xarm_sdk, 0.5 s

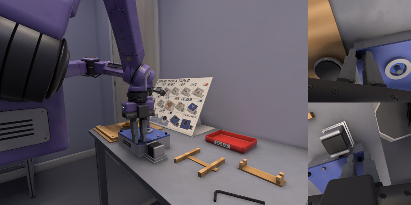R 342 -82 69, 0 0 -100, -99 17 0, 18. L 462 55 69, 0 0 -100, -40 -92 0, 18. Base. Camera 86 -498 253, 61 78 -14, 79 -61 -2
right.set_servo_cartesian([341.7, -81.5, 68.5, 179.8, -0.1, -99.7])
right.set_gripper_position(166)
left.set_servo_cartesian([462.1, 54.6, 69.2, -179.9, 0.1, -23.8])
left.set_gripper_position(161)
base.move(0.0, 0.0, 0.0)

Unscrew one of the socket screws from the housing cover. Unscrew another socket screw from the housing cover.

right.set_servo_cartesian([341.8, -81.4, 68.4, 180.0, -0.4, -100.8])
right.set_gripper_position(3)
left.set_servo_cartesian([462.2, 54.7, 68.4, -179.9, 0.1, -24.6])
left.set_gripper_position(0)
